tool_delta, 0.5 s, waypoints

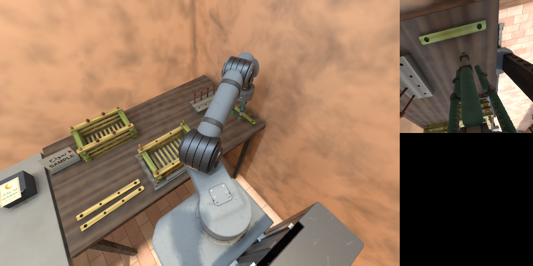R 218 775 709, 1 100 1, 92 0 -39, 47. Base. Camera 860, 0 80 59, 100 0 0

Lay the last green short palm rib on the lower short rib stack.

R559544525501502500500 B500500500
